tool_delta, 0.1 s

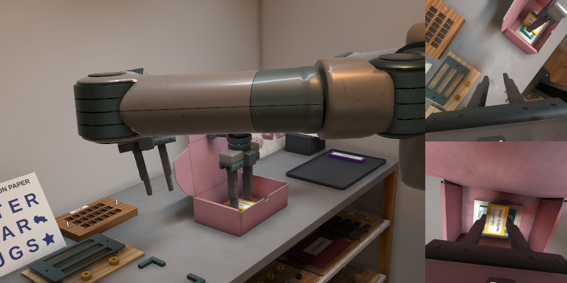R 57 608 1349, 0 100 0, 63 0 78, 54. L -145 464 1141, 14 98 16, 98 -15 9, 40. Base. Camera 646, -1 30 95, 100 4 0

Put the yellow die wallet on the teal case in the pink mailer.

R500501502500501500515 L500500500500500500500 B500500500
